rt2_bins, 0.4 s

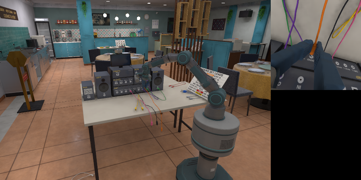R 558 467 917, 26 3 -96, -14 99 0, 10. Base. Camera -1006 892 1511, 91 -20 -36, -21 -98 -1

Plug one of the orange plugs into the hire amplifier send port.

0 158 137 94 128 128 128 241 128 128 128
